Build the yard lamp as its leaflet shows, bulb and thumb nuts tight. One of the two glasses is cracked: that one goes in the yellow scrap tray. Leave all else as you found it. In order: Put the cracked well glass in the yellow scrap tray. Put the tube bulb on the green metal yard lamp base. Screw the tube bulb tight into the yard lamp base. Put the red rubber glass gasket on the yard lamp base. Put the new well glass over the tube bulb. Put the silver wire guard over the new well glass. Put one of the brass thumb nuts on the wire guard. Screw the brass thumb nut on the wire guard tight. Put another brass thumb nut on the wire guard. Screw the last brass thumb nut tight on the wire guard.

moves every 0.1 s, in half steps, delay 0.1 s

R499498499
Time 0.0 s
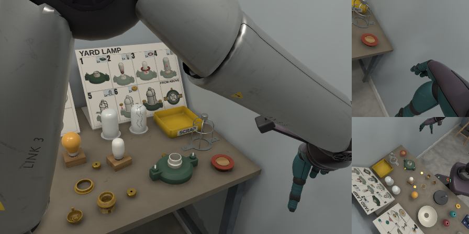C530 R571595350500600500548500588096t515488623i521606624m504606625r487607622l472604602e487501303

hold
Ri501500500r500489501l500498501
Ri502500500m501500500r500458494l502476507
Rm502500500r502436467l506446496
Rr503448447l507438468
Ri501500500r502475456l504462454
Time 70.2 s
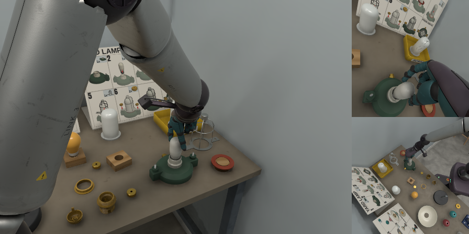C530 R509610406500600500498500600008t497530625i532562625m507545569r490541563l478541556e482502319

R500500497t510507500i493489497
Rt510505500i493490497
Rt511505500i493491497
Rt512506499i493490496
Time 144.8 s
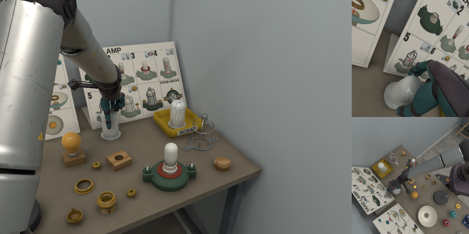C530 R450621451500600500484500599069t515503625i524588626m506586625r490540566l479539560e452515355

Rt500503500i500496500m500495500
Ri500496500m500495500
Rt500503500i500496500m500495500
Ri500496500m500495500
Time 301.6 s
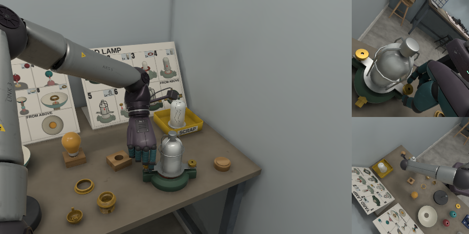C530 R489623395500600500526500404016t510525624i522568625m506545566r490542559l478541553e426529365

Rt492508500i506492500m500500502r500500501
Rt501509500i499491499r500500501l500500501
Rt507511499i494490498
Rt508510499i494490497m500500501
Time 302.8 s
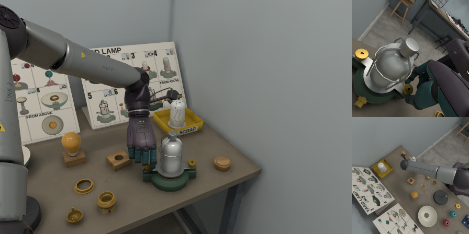C530 R489623395500600500527500404009t511530625i520564626m506545570r490542561l478541556e426529365

hold
Rt503498500i499502500
Rt502495500i499505500
Rt499495500i500504500
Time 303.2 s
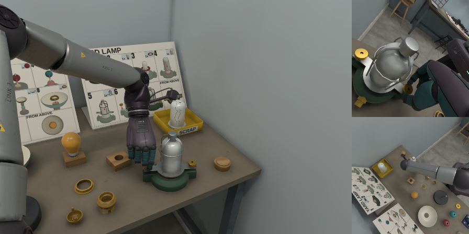C530 R489623395500600500527500404013t517527625i515567626m506545570r490542561l478541556e426529365

Rt493498500i506502500
Rt486502500i512498500
Rt484507500i515494500
Rt489508500i511492500
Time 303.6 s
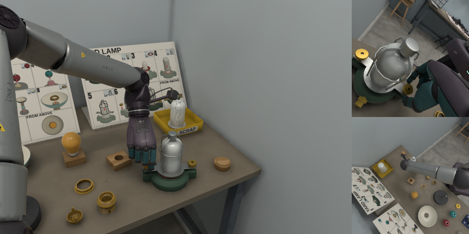C530 R489623395500600500526500404015t507526625i524568626m506545570r490542561l478541556e426529365

Rt497509499i503491499
Rt504510499i496490498
Rt508511499i494489498
Rt508506500i495493498
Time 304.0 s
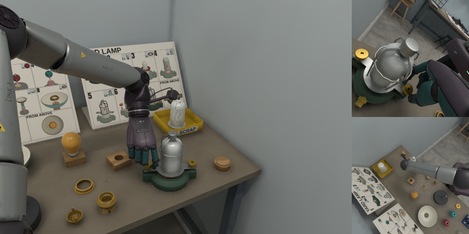C530 R489623395500600500526500404001t501535624i529558625m506545570r490542561l478541556e426529365

Rt509505500
Rt510505499i495495497
Rt510505498i494495497
Rt511506498i493495497
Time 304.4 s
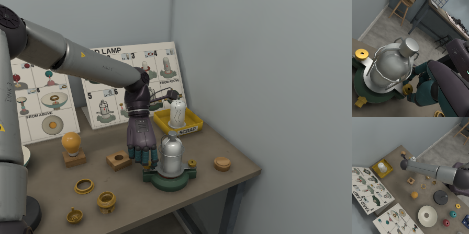C530 R489623395500600500527500404005t505533625i526561625m506545570r490542561l478541556e426529365

Rt512507498i493494498
Rt511508498i493492498
Rt510509497i494491497
Rt509510497i497490497
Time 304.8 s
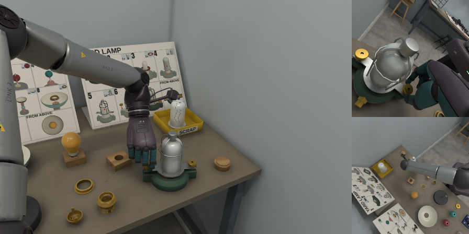C530 R489623395500600500527500404010t512529625i518565626m506545570r490542561l478541556e426529365

Rt504499500i498501500
Rt502496500i499504500
Rt500495500i499504500
Rt496497499i504503499
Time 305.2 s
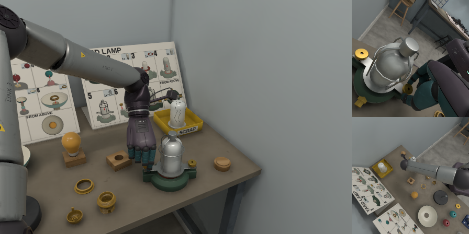C530 R489623395500600500527500404014t517527625i515567626m506545570r490542561l478541556e426529365

Rt489500500i511500500
Rt484505500i515495500
Rt485508500i513493500
Rt493509499i506492499
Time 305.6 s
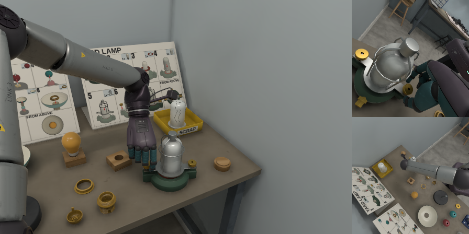C530 R489623395500600500526500404013t504527625i528566626m506545570r490542561l478541556e426529365

Rt502510499i498491498
Rt508511499i494489498
Rt509507500
Rt509505500i496494499
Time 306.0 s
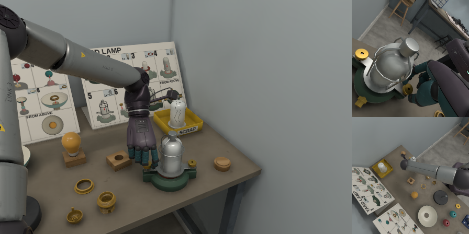C530 R489623395500600500526500404001t501535624i529558625m506545570r490542561l478541556e426529365

Ri495494498
Rt510505499i494495498
Rt511506498i494494497
Rt511506498i493494497
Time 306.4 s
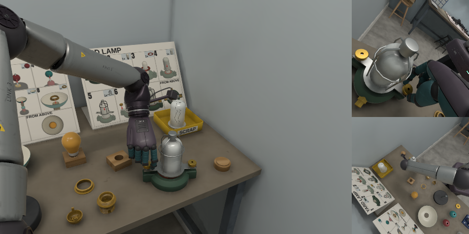C530 R489623395500600500527500404006t505532625i525561626m506545570r490542561l478541556e426529365

Rt512508497i494493497
Rt511509497i494492497
Rt510510497
Rt505500500i496500500
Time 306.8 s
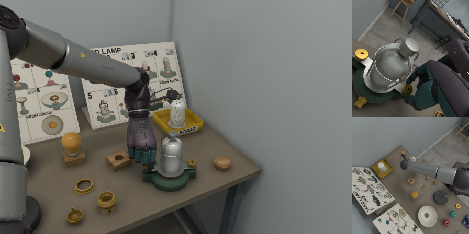C530 R489623395500600500527500404010t514529625i517565626m506545570r490542561l478541556e426529365

Rt503497500i498503500
Rt502495500i499504500
Rt499496500i502503500
Rt492499500i508501500
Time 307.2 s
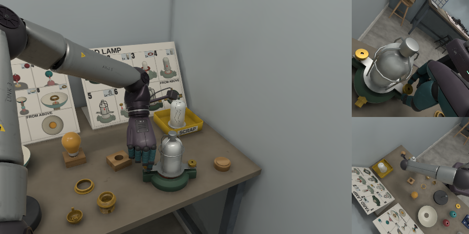C530 R489623395500600500527500404016t517525625i515568626m506545570r490542561l478541556e426529365

Rt485504500i513497500
Rt484508500i515493500
Rt490508499i509492499
Rt499509500i502491499
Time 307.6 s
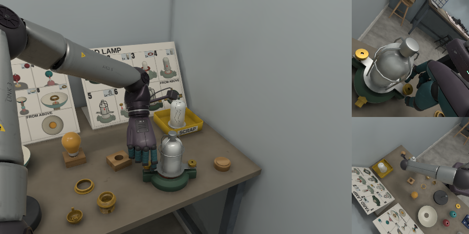C530 R489623395500600500526500404010t501529625i530564626m506545570r490542561l478541556e426529365

Rt506510499i495490498
Rt508510499i494490498
Rt509506499i495494498
Ri495494498
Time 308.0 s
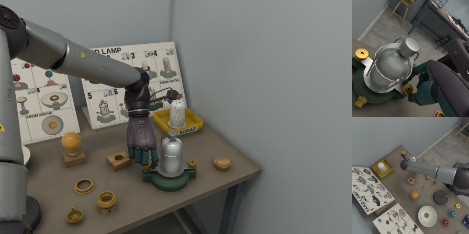C530 R489623395500600500526500404001t502535624i529558626m506545570r490542561l478541556e426529365

Rt510505499i495495497
Rt510505498i494495497
Rt511506498i493494497
Rt511507498i493493498
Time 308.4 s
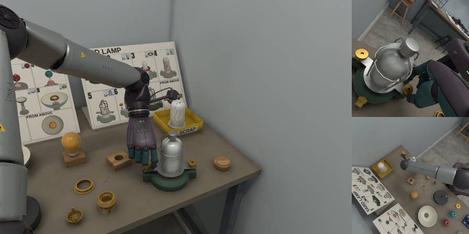C530 R489623395500600500527500404006t506531624i525562625m506545570r490542561l478541556e426529365

Rt511508497i494492497
Rt510510497i495491497
hold
Rt503499500i497502500
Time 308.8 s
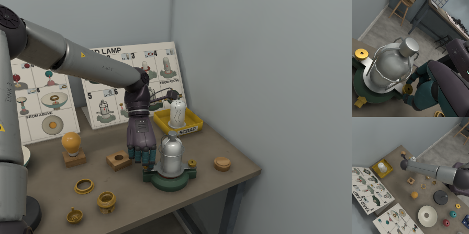C530 R489623395500600500527500404010t515529624i516564626m506545570r490542561l478541556e426529365

Rt502495500i499505500
Rt500495500
Rt494497500i505502500
R500500497t487502500i512498500
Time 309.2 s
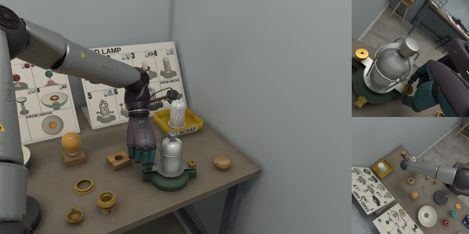C530 R489623395500600500527500404017t517525624i515569626m506545570r490542561l478541556e426529365

Rt483506500i515494500
Rt487509500i512492500
Rt496509499i505492499
Rt504510499i497491498
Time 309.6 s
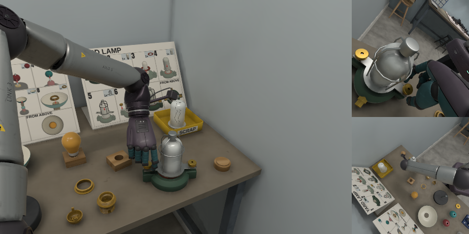C530 R489623395500600500526500404006t499532625i531561626m506545570r490542561l478541556e426529365

Rt508510499i494490498
Rt509506500
Ri496493498
Rt509505499i495494497
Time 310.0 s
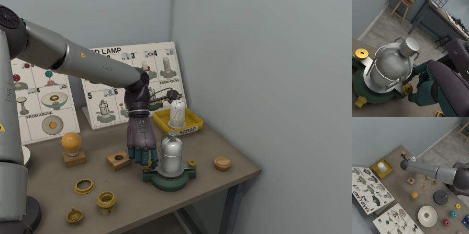C530 R489623395500600500526500404002t502535625i529559626m506545570r490542561l478541556e426529365

Rt510505499i494495497
Rt511505498i493495497
Rt512506498i493494497
Rt512507497i493493497
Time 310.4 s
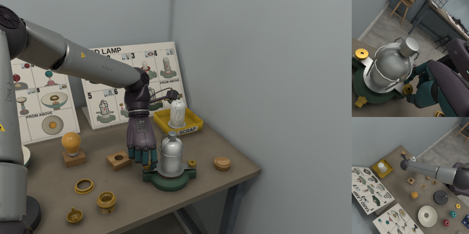C530 R489623395500600500527500404007t506531624i524563626m506545570r490542561l478541556e426529365

Rt511509497i494491497
Rt509510497
Rt504499500i497500500
Rt502496500i499503500
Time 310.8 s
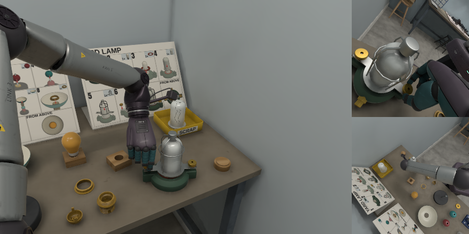C530 R489624395500600500527500404010t516529624i515565625m506545570r490542561l478541556e426529365

Rt501495500i499504500
Rt497497500i502503500
Rt490500500i509501500
Rt485505500i515496500
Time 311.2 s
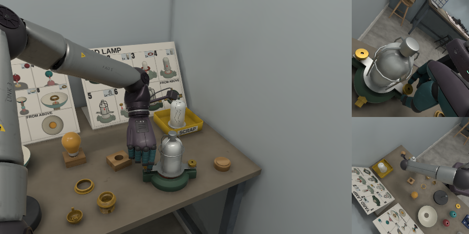C530 R489623395500600500526500404017t515525624i516569626m506545570r490542561l478541556e426529365

Rt485508500i515493500
Rt492508500i508492500
Rt501509500i500491499
Rt507511499i494489498
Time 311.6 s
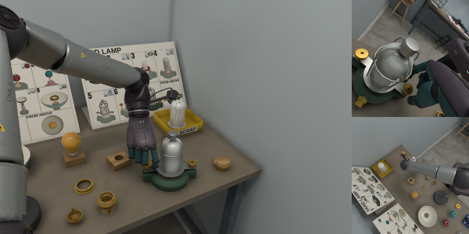C530 R489623395500600500526500404006t499532625i532562626m506545570r490542561l478541556e426529365

Rt508510499i494490498
Rt508506499i495494498
Rt509505499i495494497
Rt510505499i494495497
